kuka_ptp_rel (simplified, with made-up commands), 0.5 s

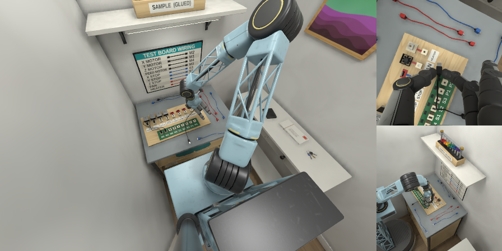R joints 46 44 51 129 -85 52 -134, 584 -127 133, 11 -35 -93, -93 -36 3, 9, tips 0 -18 175, 30 107 171, 0 15 177, -30 94 177. Torso joints 613. Base. Camera 5 177 900, 50 -20 -84, -37 -93 0

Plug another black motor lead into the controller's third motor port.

PTP_REL {A1 0.77, A2 3.31, A3 5.28, A4 -2.97, A5 9.71, A6 -2.01, A7 -8.54}
GRIP(0.0)
SET_thumb({thumb_x 0.0, thumb_y -1.5, thumb_z 1.1})
SET_middle({middle_x 0.0, middle_y 2.2, middle_z 1.2})
